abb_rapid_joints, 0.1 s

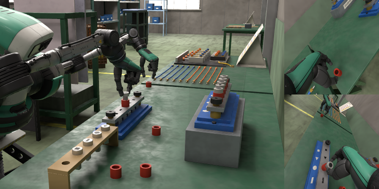R joints 137 24 -90 89 114 -64 -1, 540 77 112, 0 0 -100, 37 93 0, 11, tips 15 28 124, 15 64 126, 6 45 63, -10 43 56, -22 41 51. L joints 143 93 -95 72 105 -87 -41, 483 606 59, 1 0 -100, -93 38 -1, 26, tips 15 -19 124, 15 -75 125, 6 -43 74, -10 -40 66, -22 -39 59. Torso joints 77. Base. Camera 913 -1015 410, -26 93 -26, 96 28 0
T_ROB_R: MoveAbsJ [137.2,23.6,-89.6,88.9,113.7,-63.8,-0.5], vmax, fine, tool0;
T_ROB_R: g_MoveTo 11.0;
T_ROB_R: Set_thumb [15.3,28.3,124.2];
T_ROB_R: Set_index [15.0,63.9,125.6];
T_ROB_R: Set_middle [6.4,44.7,62.9];
T_ROB_R: Set_ring [-9.9,42.8,55.7];
T_ROB_R: Set_little [-21.6,41.3,51.0];
T_ROB_L: MoveAbsJ [143.3,93.3,-94.5,72.2,105.2,-87.1,-40.6], vmax, fine, tool0;
T_ROB_L: g_MoveTo 25.8;
T_ROB_L: Set_thumb [14.7,-18.6,124.1];
T_ROB_L: Set_index [14.9,-75.4,125.0];
T_ROB_L: Set_middle [6.2,-43.4,74.0];
T_ROB_L: Set_ring [-10.1,-40.0,65.7];
T_ROB_L: Set_little [-21.6,-38.9,59.5];
Set_torso [77.4];
Set_base [0.0,0.0,0.0];

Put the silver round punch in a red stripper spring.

T_ROB_R: MoveAbsJ [137.0,23.9,-89.7,89.3,113.5,-63.6,-0.4], vmax, fine, tool0;
T_ROB_R: g_MoveTo 0.0;
T_ROB_R: Set_thumb [15.9,39.3,121.2];
T_ROB_R: Set_index [16.6,52.7,122.5];
T_ROB_R: Set_middle [6.3,44.7,62.8];
T_ROB_R: Set_ring [-10.1,42.3,56.1];
T_ROB_R: Set_little [-21.2,41.3,51.0];
T_ROB_L: g_MoveTo 25.7;
T_ROB_L: Set_thumb [14.8,-18.4,124.1];
T_ROB_L: Set_index [14.9,-75.3,125.0];
T_ROB_L: Set_middle [6.2,-43.9,73.6];
T_ROB_L: Set_ring [-10.1,-40.1,65.9];
T_ROB_L: Set_little [-21.6,-39.2,59.9];
